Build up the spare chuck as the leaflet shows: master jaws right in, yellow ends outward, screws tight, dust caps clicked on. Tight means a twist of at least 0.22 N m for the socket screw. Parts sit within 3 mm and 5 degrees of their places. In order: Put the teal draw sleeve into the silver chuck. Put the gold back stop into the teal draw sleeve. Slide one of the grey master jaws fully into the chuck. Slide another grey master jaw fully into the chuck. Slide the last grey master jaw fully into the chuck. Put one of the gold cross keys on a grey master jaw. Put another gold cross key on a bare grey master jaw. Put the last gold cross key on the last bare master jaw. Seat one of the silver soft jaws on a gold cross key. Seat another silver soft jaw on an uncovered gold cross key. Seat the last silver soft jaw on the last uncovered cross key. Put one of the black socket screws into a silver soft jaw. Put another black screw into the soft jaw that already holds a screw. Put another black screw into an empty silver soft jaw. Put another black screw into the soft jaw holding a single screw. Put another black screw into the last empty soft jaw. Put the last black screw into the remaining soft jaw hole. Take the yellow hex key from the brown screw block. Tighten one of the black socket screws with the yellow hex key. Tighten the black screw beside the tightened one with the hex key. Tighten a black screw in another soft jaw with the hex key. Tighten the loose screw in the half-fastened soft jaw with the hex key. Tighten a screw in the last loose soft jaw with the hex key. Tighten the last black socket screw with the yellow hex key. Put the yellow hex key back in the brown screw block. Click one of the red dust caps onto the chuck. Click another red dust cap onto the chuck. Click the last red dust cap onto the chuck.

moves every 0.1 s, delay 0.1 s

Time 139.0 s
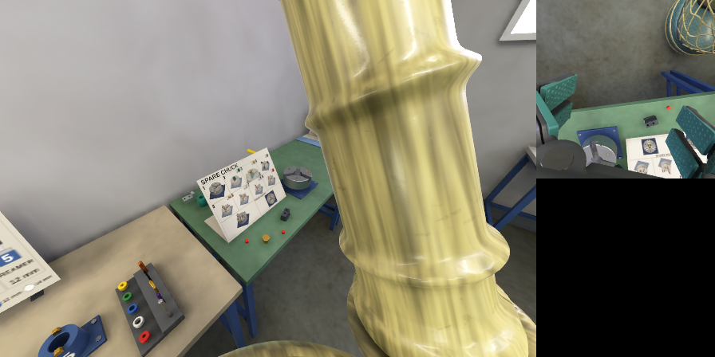C534 R586574383501600501408501460112e507466307

hold
R500498500
R500493500e500493500
R500487499e500486500
R499481499e500481500
R499476499e500479498
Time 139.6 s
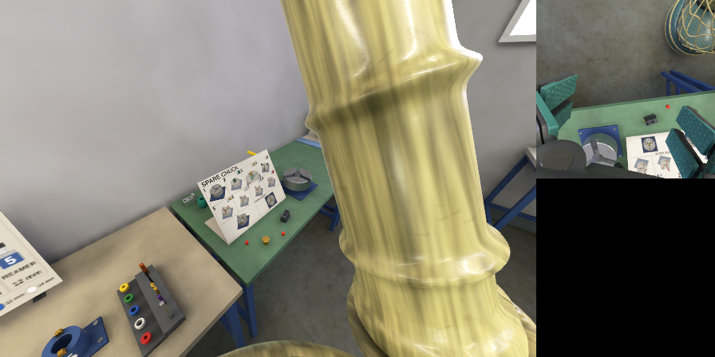C534 R586574383501600501408501460112e507467306

R500474500e500478498
R500476500e500479499
R500478500e500480500
R499480500e500480500
R499481500e500480500
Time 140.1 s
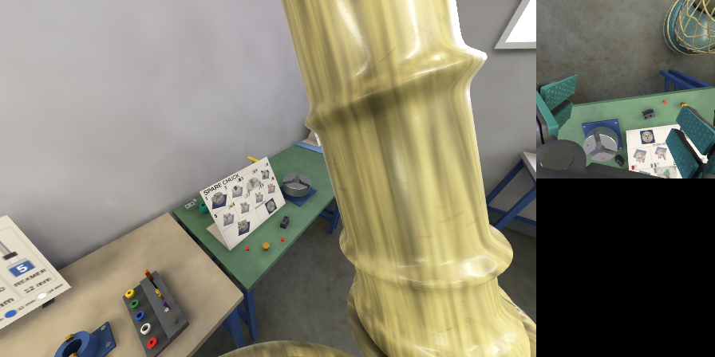C534 R586572383501600501408501460112e507467306

R500480499e500480500
R500481499e500480501
R500479500e500479500
R499480500e500479500
R499479500e500479500
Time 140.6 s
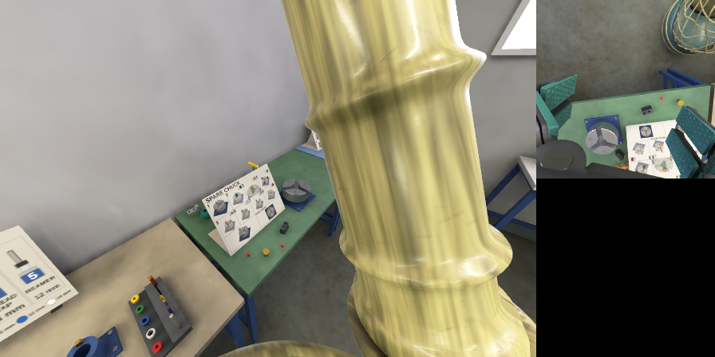C534 R586572383501600501408501460112e507467306

R500479499e500479500
R500478499e500479500
R500482500e500480501
R499487500e500482503
hold
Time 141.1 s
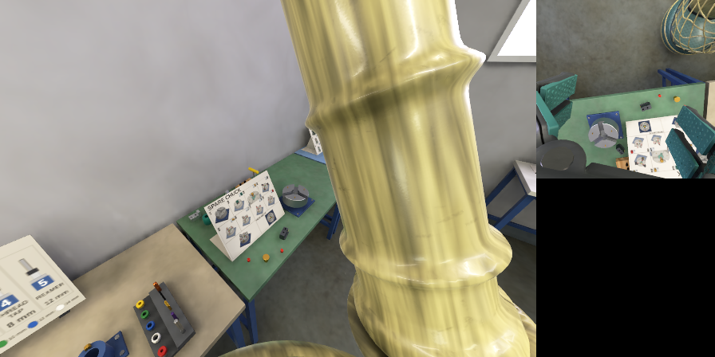C534 R586572383501600501408501460112e507466306

hold
hold
hold
hold
hold
R500499500 B500500497
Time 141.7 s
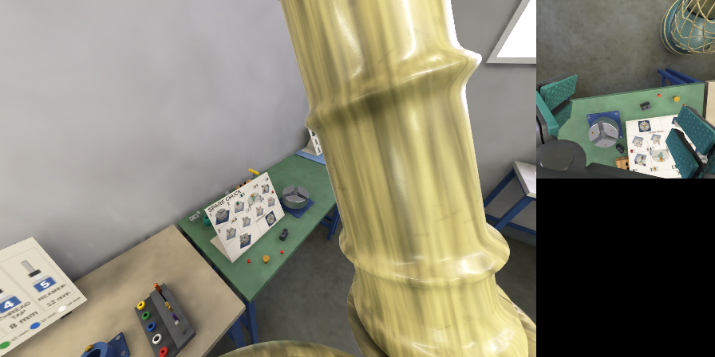C534 R586574383501600501408501460112e507466307

B500500489
B500500480
R502500499 B500500471
B500500463
R501499499 B500500455
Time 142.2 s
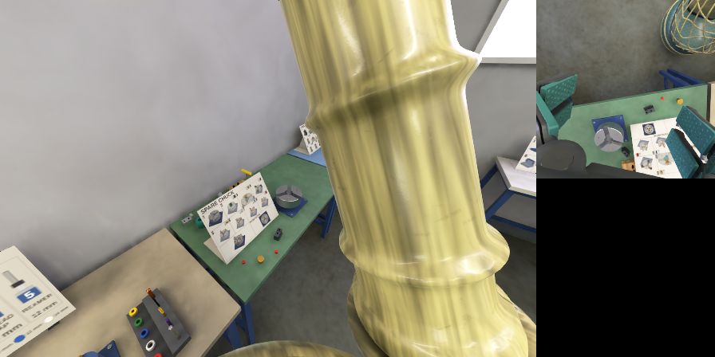C534 R586574383501600501408501460112e507466307

R500499499 B500500448
B500500441
R501500499 B500500434
B500500429
B500500425
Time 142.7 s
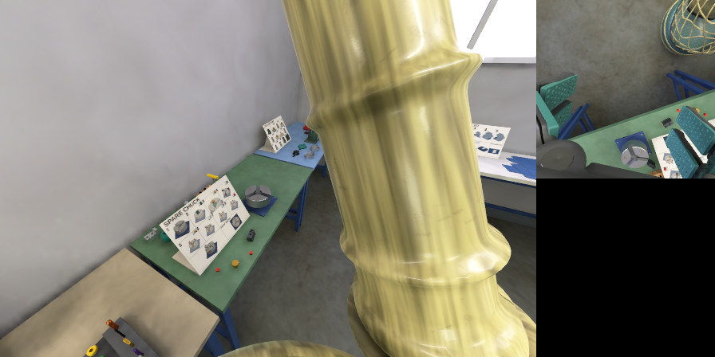C534 R586574383501600501408501460112e507466306

R500499499 B500500422
B500500419
B500500418
B500500417
B500500418
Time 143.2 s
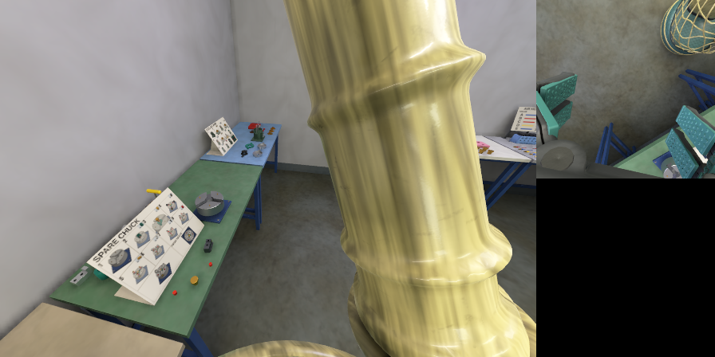C534 R586574383501600501408501460112e507466306

B500500420
B500500423
B500500426
B500500430
B500500436
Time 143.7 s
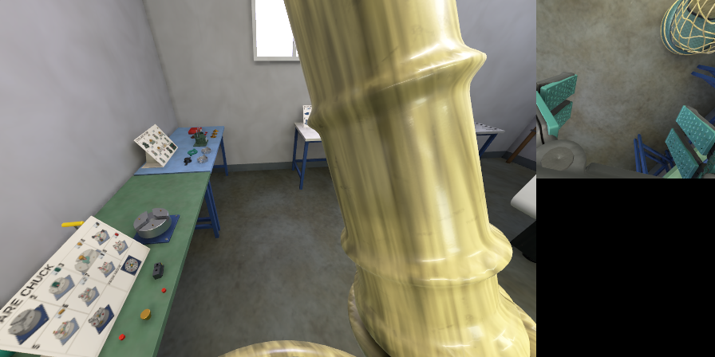C534 R586574383500600501408501460112e507466306

B500500443
B500500450
R498499500 B500500457
B500500465
R498500500 B500500473
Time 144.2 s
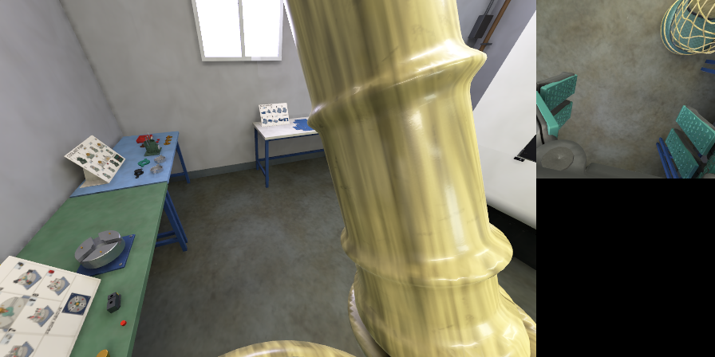C534 R586574383500600501408501460112e507466306

R498500500 B500500482
R497500500 B500500491
R498499500 B502500498
B508500501
R499500501 B516500501
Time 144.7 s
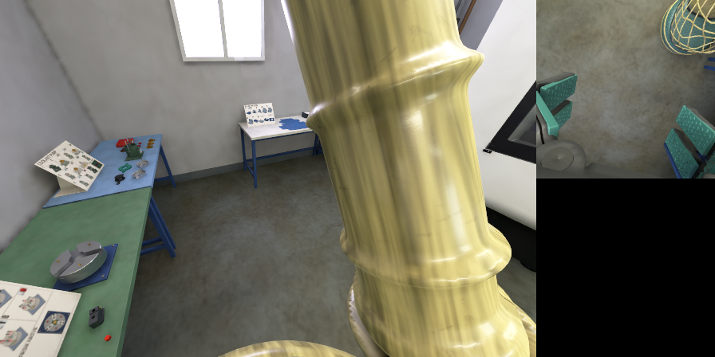C534 R586574383501600501408501460112e507466307

B523500500
B530500500
B537500501
B543500500
B549500500
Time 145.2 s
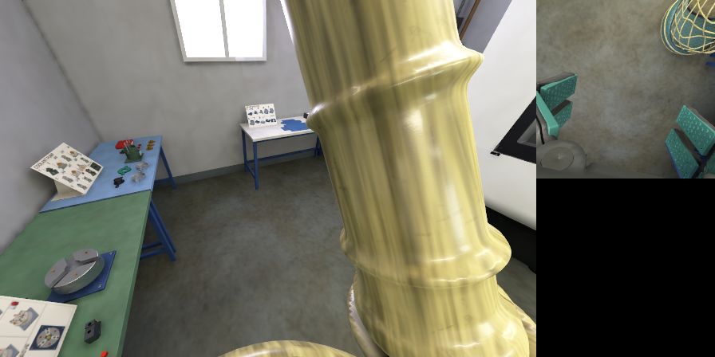C534 R586574383501600501408501460112e507466307

B554500500
B559500500
B563500500
B565500500
B567500500
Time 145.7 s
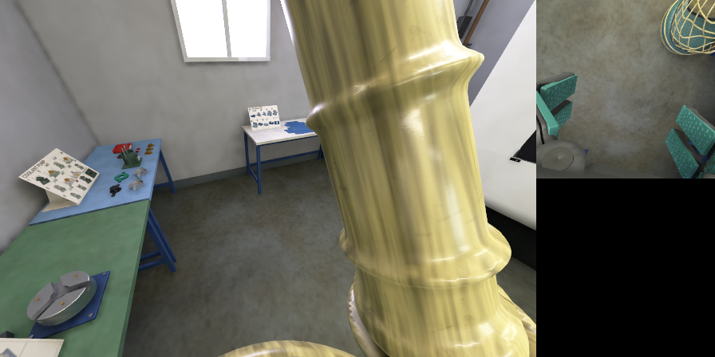C534 R586574383501600501408501460112e507466306

B569500500
B570500500
B569500500
B567500500
B565500501
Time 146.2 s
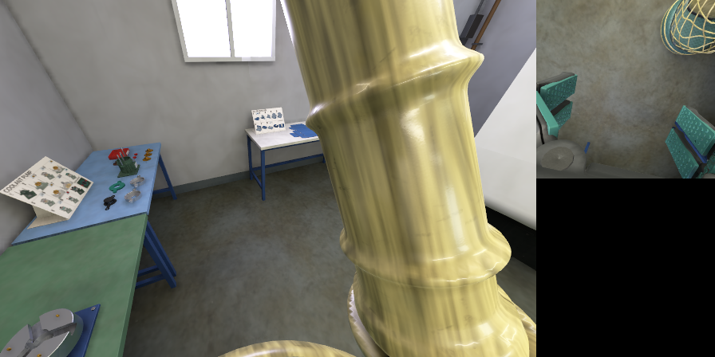C534 R586574383501600501408501460112e507466306

B562500501
B558500500
B554500500
B549500500
B543500500
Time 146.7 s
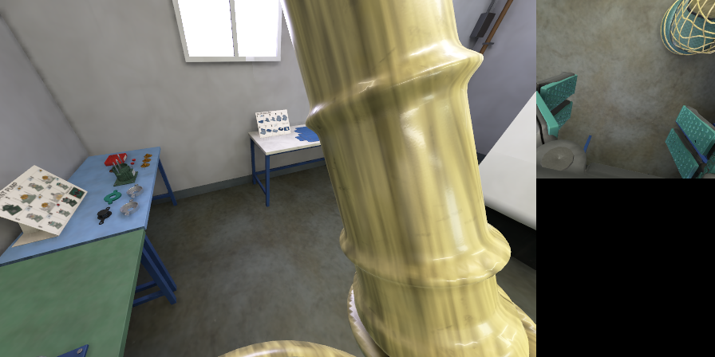C534 R586574383501600501408501460112e506466309

B536500500
B529500500
B522500500
B515500500
B507500500
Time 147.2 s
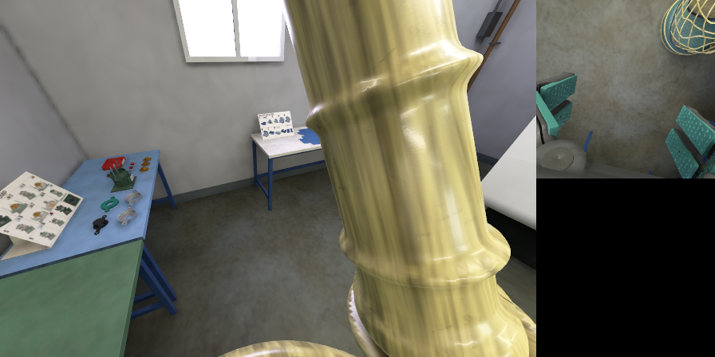C534 R586574383501600500408501460112e507466306

B502500502
B500500507
R500499499 B499500513
B499500519
B500500526
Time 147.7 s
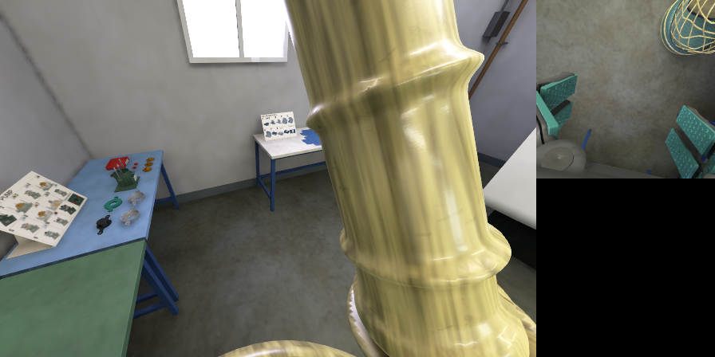C534 R586574383501600501408501460112e507466307

R498499500 B500500532
B499500538
B500500543
R499500500 B500500549
B500500554
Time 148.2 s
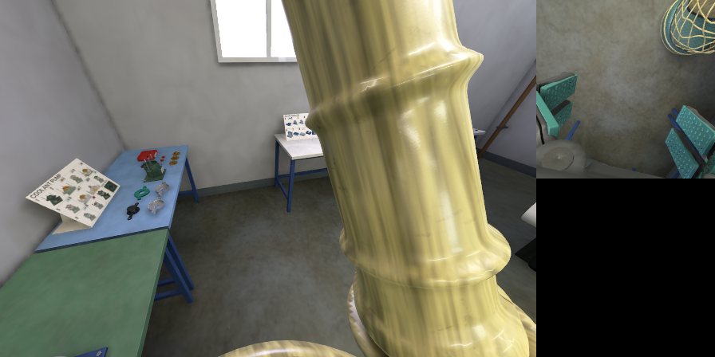C534 R585574383501600501408501460112e505466306

B500500559
R499499499 B500500563
B500500567
B500500571
R499500500 B500500575
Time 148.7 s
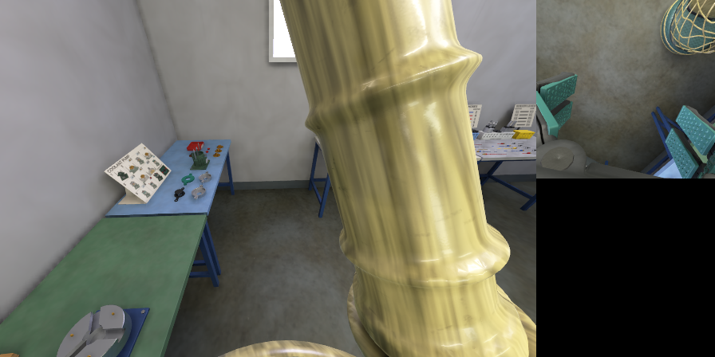C534 R585574383501600501408501460112e507466306

B500500578
B500500580
R499499499 B500500582
B500500584
B500500585
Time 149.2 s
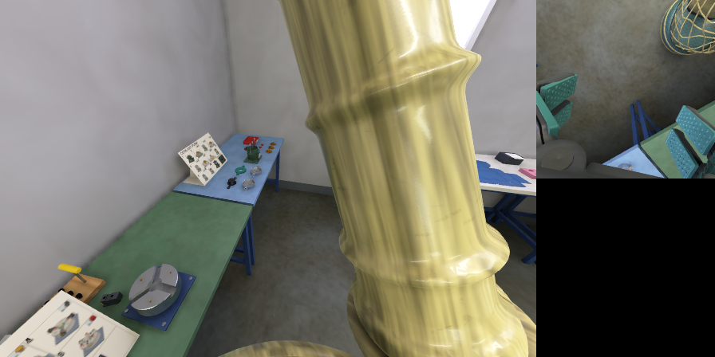C534 R585574383501600500408501460112e507466306

B500500585
B500500585
B500500585
B500500585
B500500584
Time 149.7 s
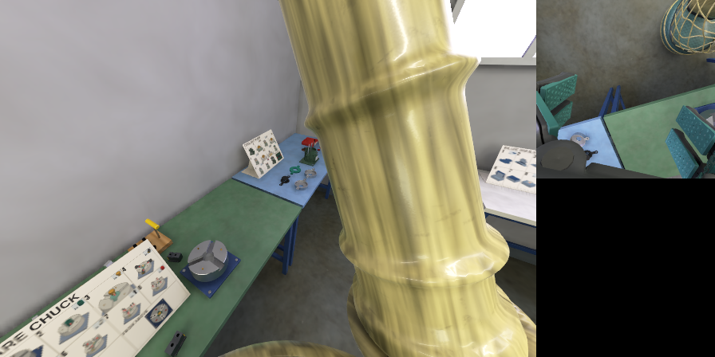C534 R585574383501600500408501460112e507466306

B500500582
B500500580
B500500577
B500500574
B500500570
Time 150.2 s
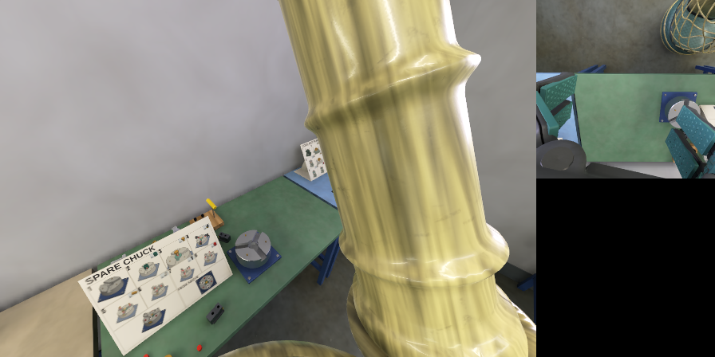C534 R585574383501600500408501460112e507466306

B500500566
B500500563
B500500558
B500500553
R501500499 B500500548
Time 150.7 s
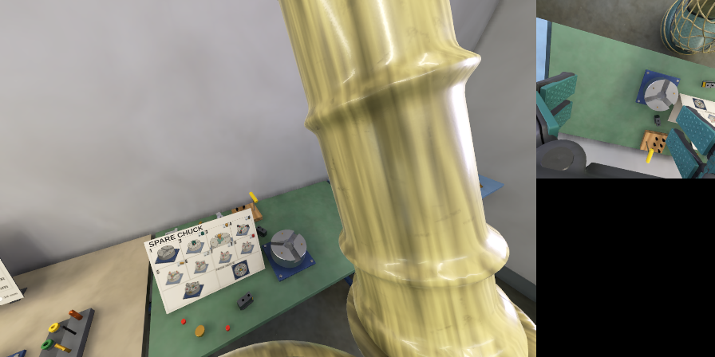C534 R585574383501600500408501460112e507466306

B500500542
B500500537
B500500531
R500499499 B500500525
R501499499 B500500518
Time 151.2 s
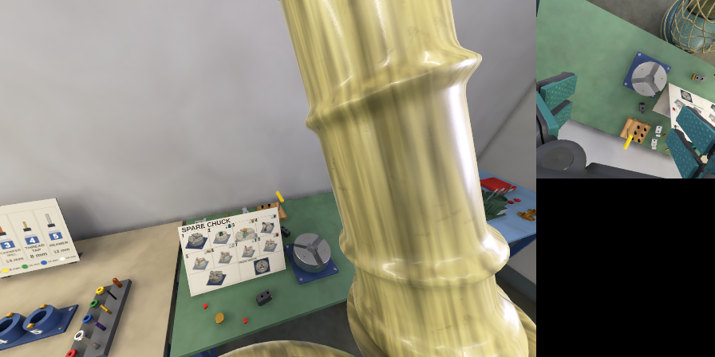C534 R585574383501600501408501460112e506466306

B500500512
R501500499 B500500506
hold
hold
R494508504500498500460
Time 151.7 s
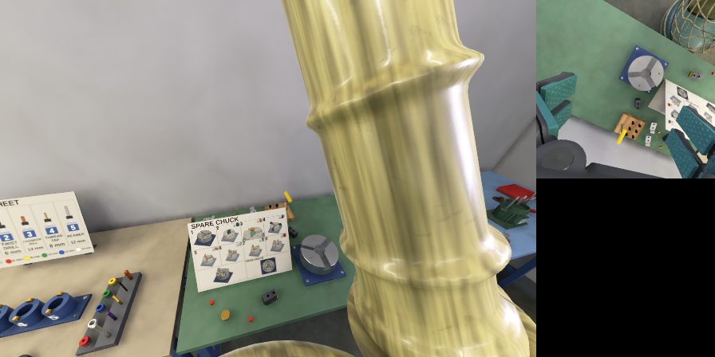C534 R586574383501600501408501460112e507466306

R488518509500495500500
R481530516500490500500
R474539522500485500500e502508519
R470546525500480500500e504511523
R467550526500476500500e509511525
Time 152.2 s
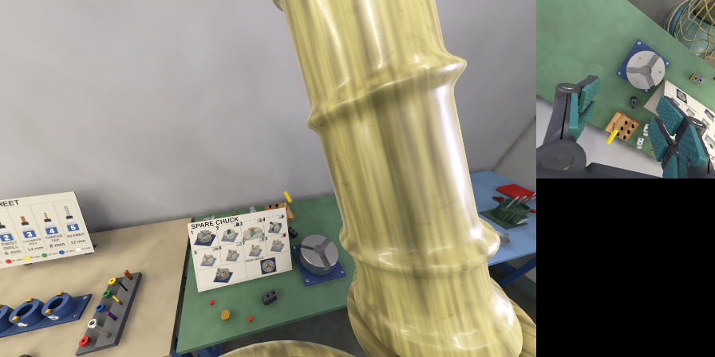C534 R580583388501600500413501450072e508468312

R467551527500474501500e513512528
R467551527501473501500e514513530
R467551527501474501500e513516531
R468549526501476501500e511519532
R471543524501481500500e508520529
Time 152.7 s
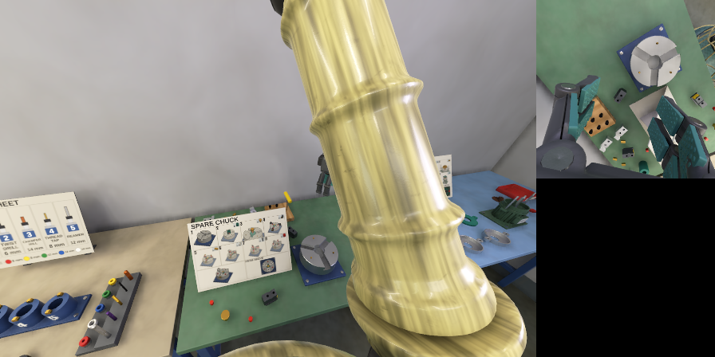C534 R560613404500600499448500414072e513476328

R475536519501486500500e504518524
R482526514501491501500e502515518
R489517509501495501500e502510512
R494508505e502505505
Re501501501
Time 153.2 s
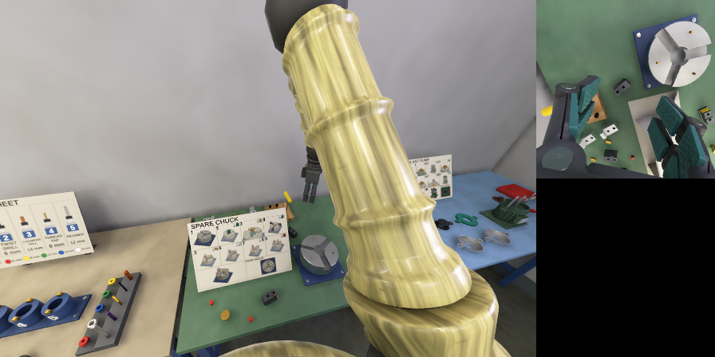C534 R549631414500600500470500405072e514485340

R499499499
hold
hold
R501500500
R501496500
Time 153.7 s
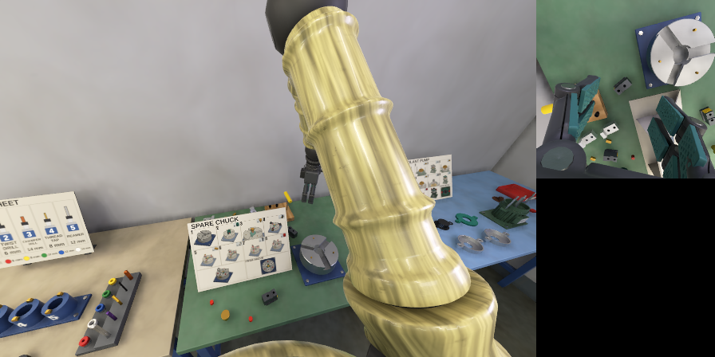C534 R548631414500600500470500405072e514486340

R500489500
R499481499
R499476499
R499476499
R500482500
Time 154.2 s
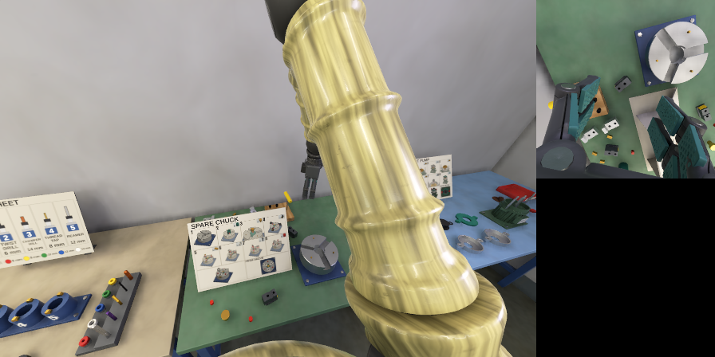C534 R548623414500600501470500405072e514482336

R500489500
hold
R500499500
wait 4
R499499500
hold
R499500500
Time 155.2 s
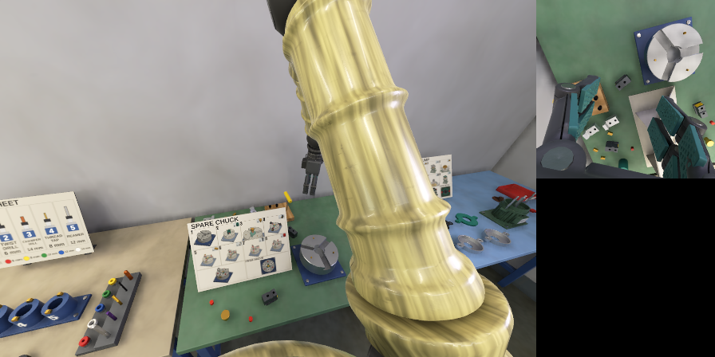C534 R548619414500600500470500405072e514480333

Re495502501
hold
B499500501
B491500501
B476500500
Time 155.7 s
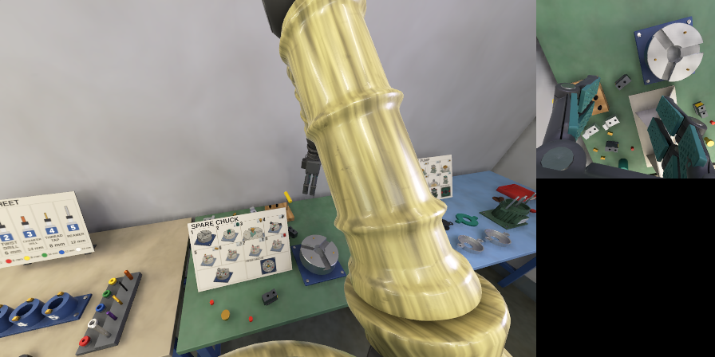C534 R548619414500600500470500405072e513480333

B462500500
B452500500
B449500500
B453500500
R498502503 B463500500
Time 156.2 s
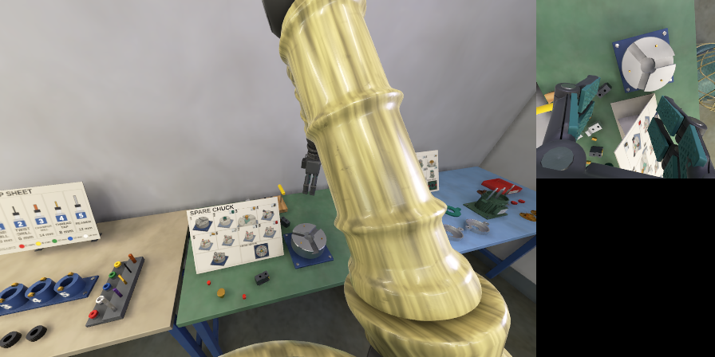C534 R548618415500600501470501405072e511481337

B478500500
B492500503
B500500513
B503500528
R497500501 B504500543
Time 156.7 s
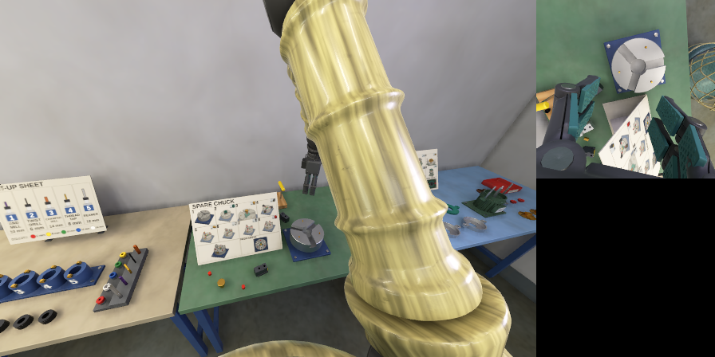C534 R548619414500600500470500405072e514480333

R497499499 B506500555
R497499499 B507500564
B507500570
B508500572
R499499499 B508500571
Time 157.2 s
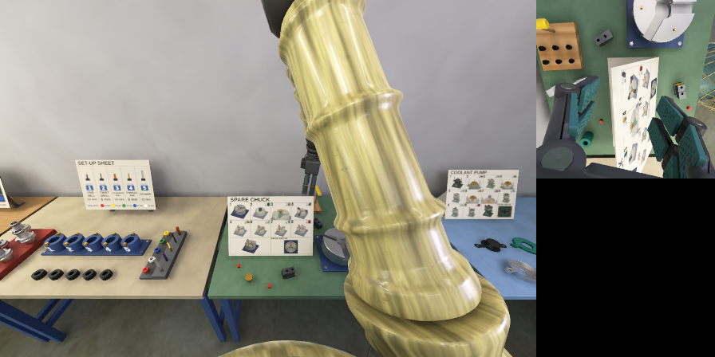C534 R548619414500600500470500405072e516480332

B507500567
B506500559
R501499499 B505500548
B504500535
R503499499 B502500520
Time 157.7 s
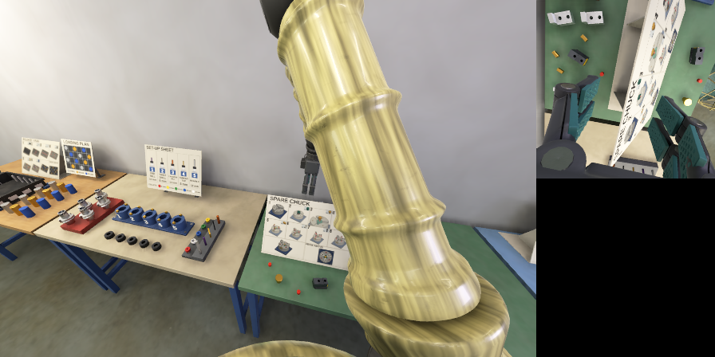C534 R548619414500600500470500405072e514481333

hold
R503500498
R502500499
hold
hold
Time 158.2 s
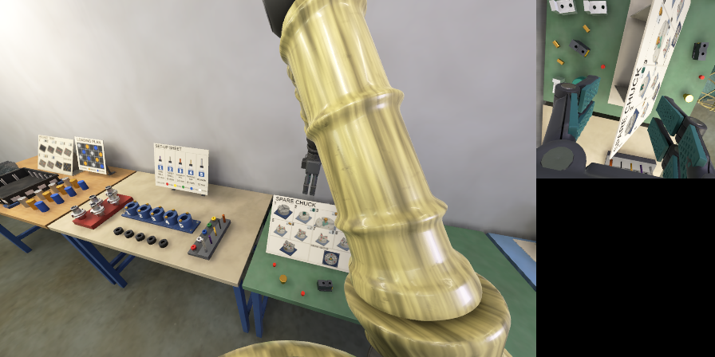C534 R548619414500600500470500405072e512480333

hold
hold
hold
hold
hold
R497499510
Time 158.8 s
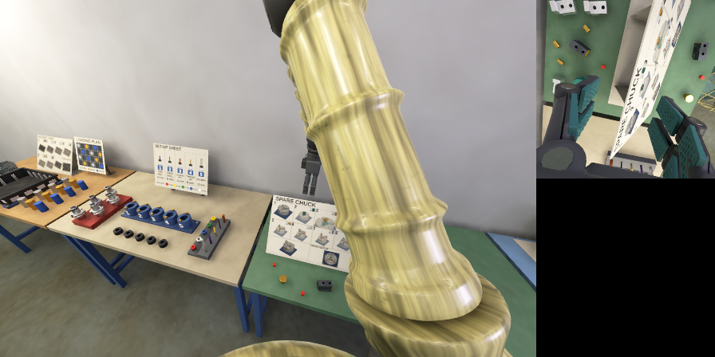C534 R548619414500600500470500405072e513480333

R493498522
R489501537500499500500e495518519
R485507549500498500500e495527527
R484518555500497500500e497535534
R484529554500497500500e500541538
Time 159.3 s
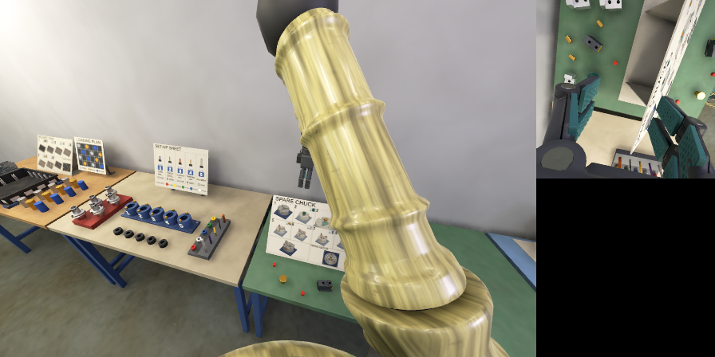C534 R544620429500600500471500404072e511488341

R487542547501497500500e502544539
R489552538501497500500e503546537
R491560527501497500500e504546533
R494563519501497501500e504546529
R496565512502497501500
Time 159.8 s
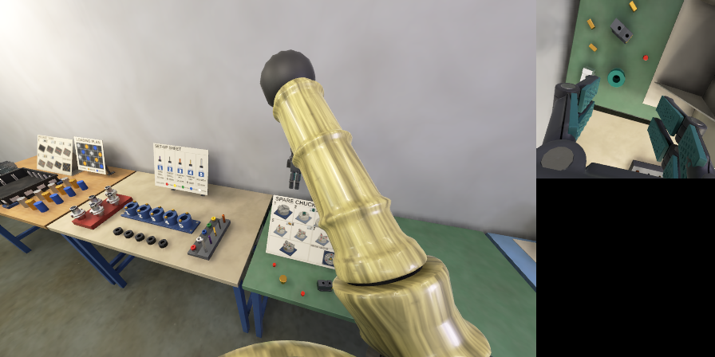C534 R537640451501600499476499403072e511513361

R498564508502497500500
R499557503501498500500
R500547500e503532514
R500534499
R499523499
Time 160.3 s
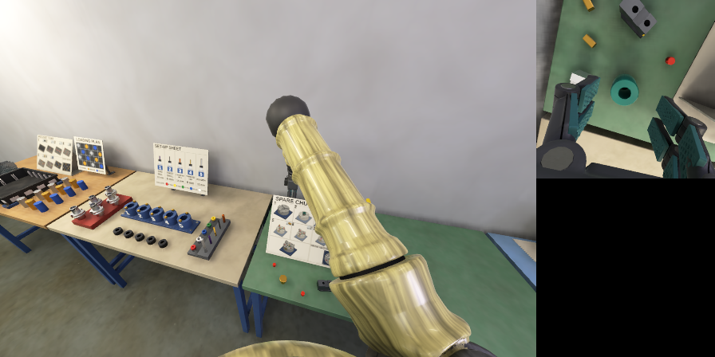C534 R536675456500600499481499402072e514535372

R500511499
hold
hold
R499499499
hold
